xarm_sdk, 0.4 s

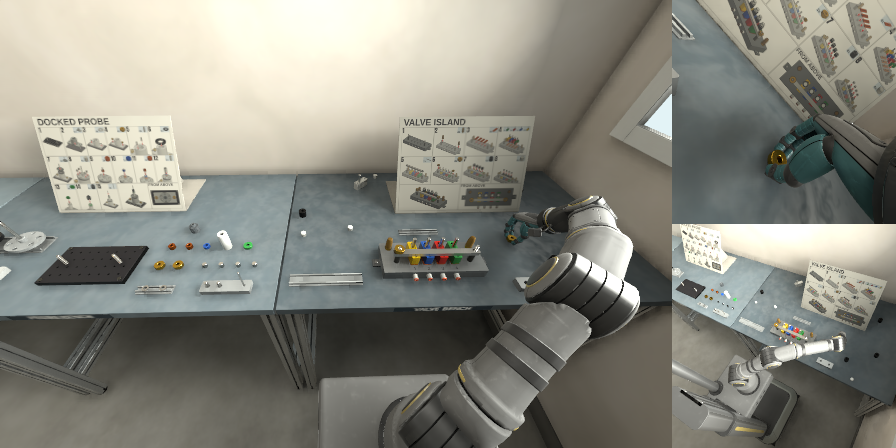R 499 -380 18, 1 0 -100, 100 0 1, 18, tips 13 23 105, 17 53 106, 3 54 105. Base. Camera 22 155 551, 72 -2 -69, -3 -100 0
arm.set_servo_cartesian([499.2, -380.1, 18.4, 179.7, 0.0, 90.3])
arm.set_gripper_position(189)
arm.move_thumb(13.4, 22.9, 104.5)
arm.move_index(17.4, 53.4, 105.8)
arm.move_middle(3.1, 53.6, 105.5)
base.move(0.0, 0.0, 0.0)

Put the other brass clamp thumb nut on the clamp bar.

arm.set_servo_cartesian([473.9, -331.4, 66.3, 179.6, 0.2, 114.8])
arm.set_gripper_position(33)
arm.move_thumb(14.8, 34.7, 101.5)
arm.move_index(16.9, 45.1, 103.5)
arm.move_middle(3.3, 50.3, 104.4)
